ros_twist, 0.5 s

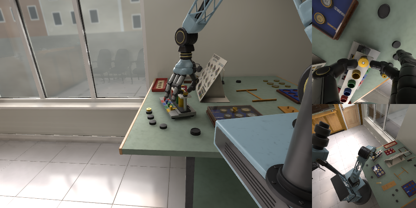R 625 194 142, 0 0 -100, -43 90 0, 30, tips 0 -28 158, 30 98 175, 0 25 160, -30 98 175. Base. Camera -233 431 441, 92 -9 -38, -11 -99 -5

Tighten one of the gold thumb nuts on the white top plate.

twist: {linear: {x: -0.001, y: -0.002, z: 0.000}, angular: {x: -0.01, y: 0.00, z: 1.79}}
gripper: {position: 0.031}
thumb: {thumb_x: 0.000, thumb_y: 0.000, thumb_z: 0.000}
index: {index_x: 0.000, index_y: 0.036, index_z: -0.025}
middle: {middle_x: 0.000, middle_y: 0.000, middle_z: 0.000}
ring: {ring_x: 0.000, ring_y: 0.036, ring_z: -0.024}
cmd_vel: {linear: {x: 0.000, y: 0.000}, angular: {z: 0.000}}
